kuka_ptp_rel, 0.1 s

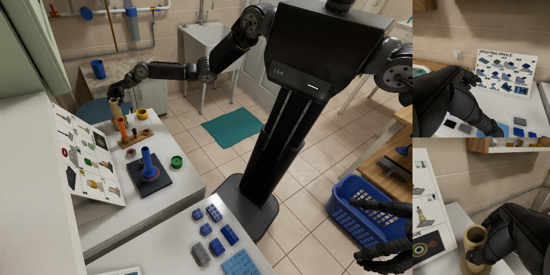R joints -1 34 38 71 41 -43 33, 447 -645 1003, 57 23 -79, 38 -93 0, 26, tips 13 11 104, 13 61 105, 6 36 61, -8 34 54, -18 33 49. L joints -6 70 15 131 66 -59 71, 464 280 1257, 21 -60 -77, -94 -34 1, 81, tips 13 10 103, 18 -89 104, 3 -90 105, -11 -90 102, -24 -88 86. Torso joints 938. Base. Camera 750 148 1581, -56 -42 -71, -67 74 9

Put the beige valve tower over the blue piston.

R: PTP_REL {A1 -1.95, A2 0.27, A3 0.78, A4 3.62, A5 0.94, A6 -2.25, A7 0.63}
R: GRIP(9.9)
R: SET_thumb({thumb_x 0.0, thumb_y 1.3, thumb_z -0.1})
R: SET_index({index_x 0.6, index_y -1.4, index_z -0.3})
R: SET_middle({middle_x 0.0, middle_y 0.0, middle_z -1.4})
R: SET_ring({ring_x 0.0, ring_y 0.0, ring_z -1.5})
R: SET_little({little_x 0.9, little_y 0.0, little_z -1.1})
L: PTP_REL {A1 -0.04, A2 -0.02, A3 0.09, A4 0.04, A5 0.02, A6 -0.04, A7 0.00}
